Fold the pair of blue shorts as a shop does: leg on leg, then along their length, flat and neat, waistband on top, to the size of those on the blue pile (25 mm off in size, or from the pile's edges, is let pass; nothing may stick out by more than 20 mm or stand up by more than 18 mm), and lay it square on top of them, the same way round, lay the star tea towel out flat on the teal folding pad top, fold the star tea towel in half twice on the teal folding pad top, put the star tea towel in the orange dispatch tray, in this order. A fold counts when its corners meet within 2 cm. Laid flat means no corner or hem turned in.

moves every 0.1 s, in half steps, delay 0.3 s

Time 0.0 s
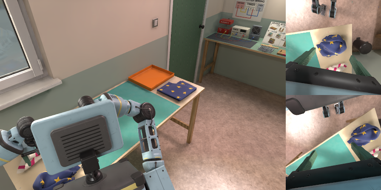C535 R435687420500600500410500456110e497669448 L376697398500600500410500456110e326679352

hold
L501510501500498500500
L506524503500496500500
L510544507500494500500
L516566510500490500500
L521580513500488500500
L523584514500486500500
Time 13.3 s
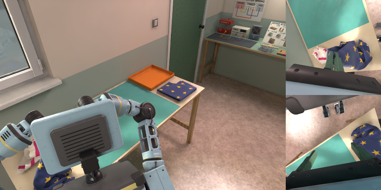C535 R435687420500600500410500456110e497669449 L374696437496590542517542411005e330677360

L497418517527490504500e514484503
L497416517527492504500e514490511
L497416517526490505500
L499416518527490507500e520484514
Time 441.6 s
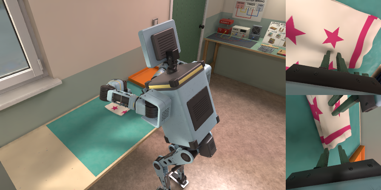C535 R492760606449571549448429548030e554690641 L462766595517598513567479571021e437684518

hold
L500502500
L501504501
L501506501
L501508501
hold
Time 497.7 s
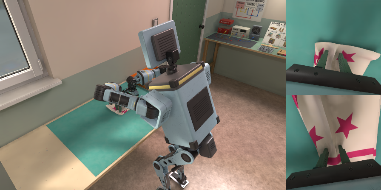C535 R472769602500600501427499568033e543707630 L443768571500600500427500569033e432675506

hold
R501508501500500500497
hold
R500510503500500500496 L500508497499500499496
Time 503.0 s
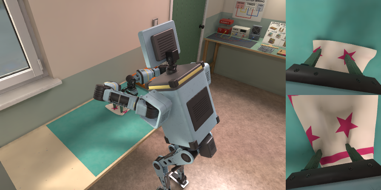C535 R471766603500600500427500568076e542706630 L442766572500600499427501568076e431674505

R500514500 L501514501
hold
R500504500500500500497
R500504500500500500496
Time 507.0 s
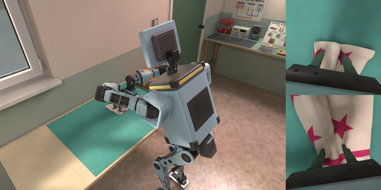C535 R468769605500600500427500568054e541707629 L440769574500600499427501568055e432678507

hold
R496524507501500499495 L493522501500500500495
R493522510 L490522504
R492522511501500499493 L487522507500500500493
R493522513 L489522506
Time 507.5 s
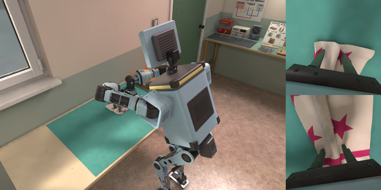C535 R468769605500600500427500568053e541707629 L440769574500600499427501568054e432678508

R494520511500500500495 L490520504499500499495
R494520511
R496520510501500499494 L492522503500500500495
R494522509 L492522503
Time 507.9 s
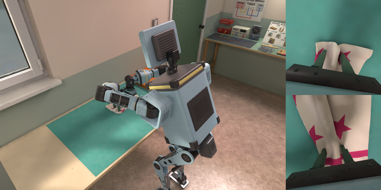C535 R467769606500600500427500568041e540706628 L439769576500600500427500568041e432678508

R494522509501502499494 L492520503500500500494
R494522509 L490520504
R496520510500500500493 L492522503499500499494
R494520511 L493522504
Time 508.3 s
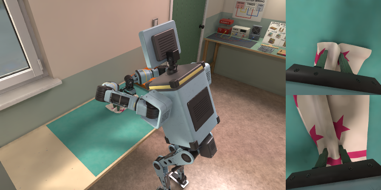C535 R466769607500600500427500568033e540706628 L438769576500600500427500568033e432679508

R496522510501500499494 L492522503500500500493
R494522509 L490520504
R494522509501502499493 L490520504500500500492
R494522511 L490522504
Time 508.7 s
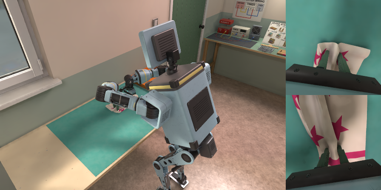C535 R465769608500600500427500568024e539706628 L437769577501600499427501568025e433679509

R494522511501500499492 L490522504499500501492
R494520511 L490520504
L490522504
R497522509
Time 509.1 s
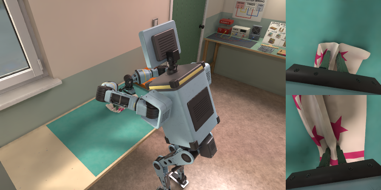C535 R465769609500600500427500568016e539706627 L437768578501600499427501568017e433680509

hold
R499522507500500500507
hold
hold
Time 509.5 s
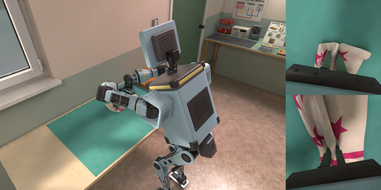C535 R464769609500600500427500568016e538706627 L436768578500600499427501568017e433680510

R499522507501502499500
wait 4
R499522507501500499504 L494520500500500500504
R496518510 L492518503
R493516513501500499492 L489516506500500500492
R494514511501500499494 L490514504500500500494
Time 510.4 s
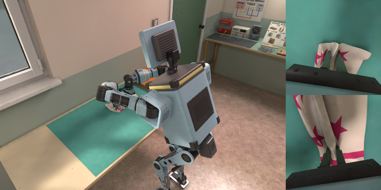C535 R464769609500600500427500568016e539706627 L436768578500600499427501568017e433680510

R497514509501502499497 L493514501500500500496
R497512509 L493514501
L493512501
hold
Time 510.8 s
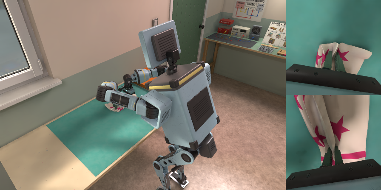C535 R463769610500600500427500568009e538706626 L435768579501600499427501568010e433680511

R500512506500500500497 L496512499500500500497
hold
R500512506501500499500
hold
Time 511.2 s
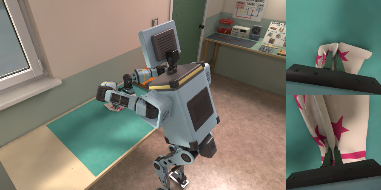C535 R463769610500600500427500568007e538705626 L435768580501600499427501568008e433680511

hold
R501508504 L496508499
R503502503 L496504499
R501492501 L494496497500500503497
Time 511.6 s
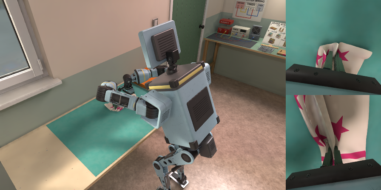C535 R463768610500600500427500568007e538705626 L435768580501600499427501568008e433680511

R503482500 L494486497
R503476500 L494478497
R501476501 L496474499
R499476504 L497476500
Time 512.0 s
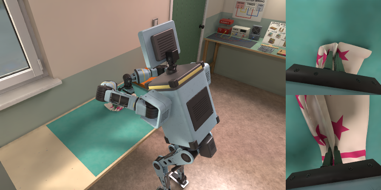C535 R463767610500600500427500568006e538705627 L434767580500600499427500568007e433680510

R497476503 L499476501500500500500
R499476501 L499474501
R499476501 L497474503e503482500
R499482501 L499482501
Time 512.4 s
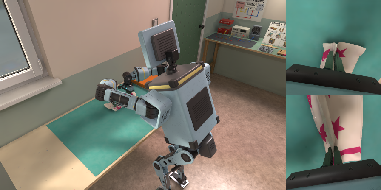C535 R463762611500600500427500568006e538702627 L434762580500600500427500568007e433677509

R499488501 L499488501
hold
hold
R500500500
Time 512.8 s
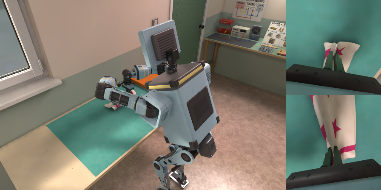C535 R462757611500600500427500568006e538699628 L433757580499600500427500568007e433674509

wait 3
R500494503 L500494500
R499484504501500501500 L499484501501500501500
R497468506503502503500 L496470504503500503500
R497458509504500504500 L494460506504500504500
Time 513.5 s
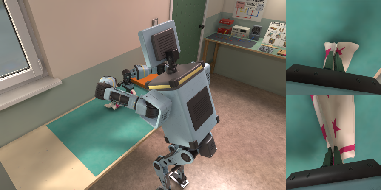C535 R462757611500600500427500568006e537699627 L433757580500600500427500568007e433673509

R496454510504500504500 L496458510504500504500
R494456511504500504500 L497458511504500504500e504474499
R496458516504500504500 L497458514504500504500
R499458518504500504500 L500458517504500504500
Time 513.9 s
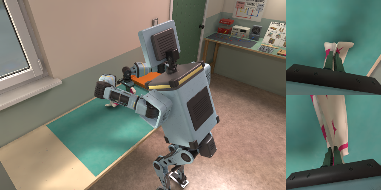C535 R462749612498600503427497568006e538696629 L433750581497600502427497568007e433671507

R502460518504500504500 L500460517504500504500
R500458520506500506500 L499458518504502504500
R502460518504500504500 L500460520504500504500
R504464521504500504500 L504464521504500504500e511478511
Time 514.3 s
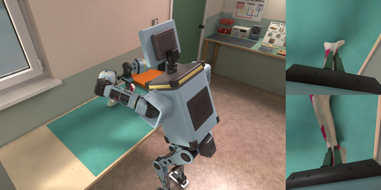C535 R461740616495600506427492568006e539691630 L432741585494600505427492568007e434666507

R509470531504500504500 L510472530504500504500
R513478538504500504500 L513478538503500506500
R514482539504500504500 L516480541503500506500
R514486539504500504500 L514482539504500504500
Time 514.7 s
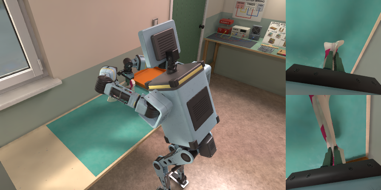C535 R461732620491599509428487568006e541686632 L433732589491599509428488568007e435662509

R514484539 L513482538504500504500
R513484538503500503500 L513484538504500504500
R512486531503500503500 L510488530
R507488521503500503500 L506494520501500501500
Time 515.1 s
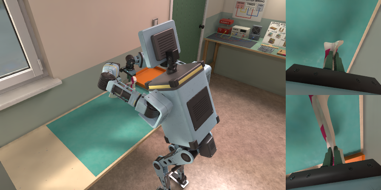C535 R464728628488599512428483567006e545684636 L436728598488599511428484567007e439660515

R504494510 L503498508
hold
R500500500
hold
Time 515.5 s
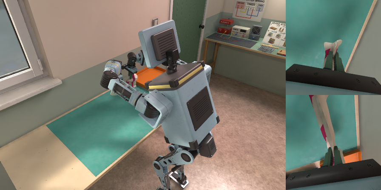C535 R466725634486598513428481567006e549683639 L438726604486598513428481567007e442660520

hold
hold
hold
hold
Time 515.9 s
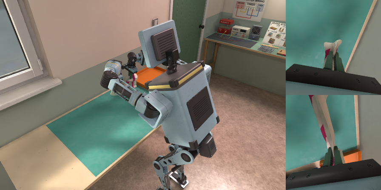C535 R466725634486598513428481567006e549683639 L438726603486598513428481567007e442660520

hold
hold
hold
hold
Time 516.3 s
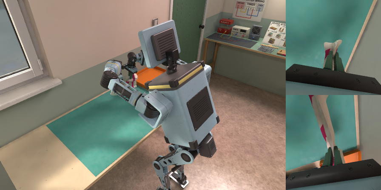C535 R466725634486598513428481567006e549683639 L438726603486598513428481567007e442660520

hold
hold
hold
hold
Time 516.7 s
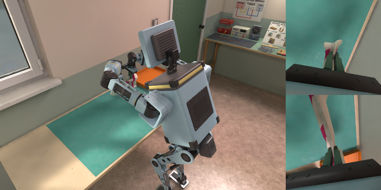C535 R466725634486598513428481567006e549683639 L438726603486598513428481567007e442660520

B500497500
B500493500
B500488500
B500484500
B500481500
B500477500
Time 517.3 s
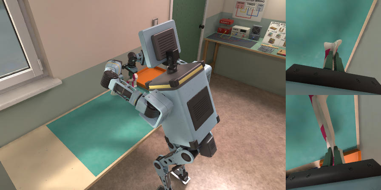C535 R467725635486598514428481567006e550683640 L439726605486598513428481567007e443660521

B500474500
B500471500
B501468500
B501466500
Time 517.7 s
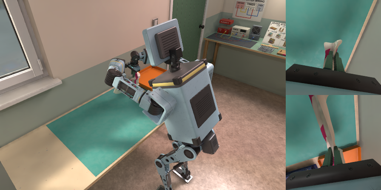C535 R473725642486598514428481567006e556683646 L445726611486598513428481567007e449660527

B500465500
B500463500
B500462500
B500461500
